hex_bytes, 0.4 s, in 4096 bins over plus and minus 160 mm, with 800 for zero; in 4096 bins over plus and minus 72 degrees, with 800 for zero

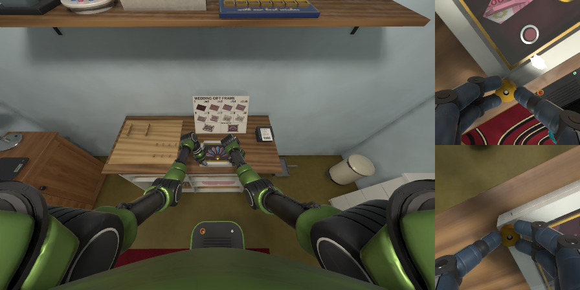R 124 920 432, -4 100 2, -94 -4 33, 13, tips 0 -15 144, 12 16 146, -12 15 145. L -116 921 431, -3 100 4, 76 5 -65, 13, tips 0 16 144, 12 -14 145, -12 -14 145. Base. Head 0 57. Camera 1786, 0 85 53, 100 0 0

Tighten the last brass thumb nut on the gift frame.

80F80D80280A7D0D01FFF8008277E68007E67F38007D97F38037F07F77F7838CA3FF3800800800800800800800800800800800800800800
